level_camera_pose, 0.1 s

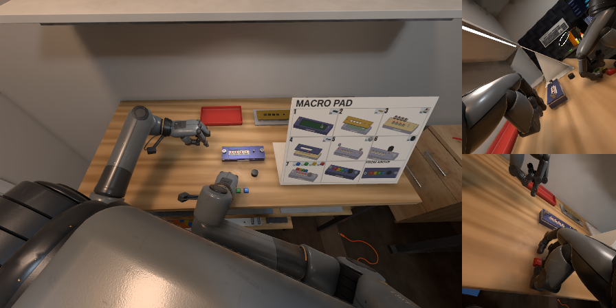R -25 591 238, 0 100 0, 29 0 96, 15, tips 17 25 107, 26 68 109, 6 44 75, -13 40 67. L -96 537 413, 53 85 6, -84 53 -10, 0, tips 23 -44 81, 23 -47 124, 6 -44 75, -13 -41 67. Head 22 56. Camera 594, 0 83 56, 100 0 0
R494648309500600500529500596015t500500500i500500500m500500500r500500500 L476634353553585506416553490000t500500500i500500500m500500500r500500500 E500500

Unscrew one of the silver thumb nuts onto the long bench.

R494643311500600500529500596015 Li500501500m500500501
